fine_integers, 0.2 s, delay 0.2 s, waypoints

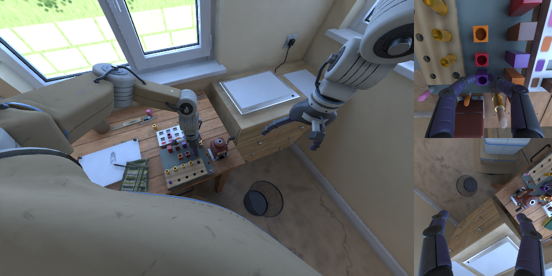R 390 -124 298, 0 0 -100, 0 100 0, 126, tips 0 -74 146, 0 74 147. L 357 207 39, 0 0 -100, 72 69 1, 18, tips 0 17 146, 0 -19 147. Base. Camera 84 27 663, 50 20 -84, 37 -93 0
39023,-12389,29774,-2,-31392,26,12610,0,-7440,14611,0,7364,14674,35658,20709,3921,12271,28884,66,1849,0,1653,14631,0,-1856,14673,0,0,0

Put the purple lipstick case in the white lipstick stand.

39046,-12411,29760,1,-31407,25,12610,0,-7436,14613,0,7360,14675,35634,20702,3949,12276,28883,66,50,0,334,14019,0,78,13849,-8,8,-14
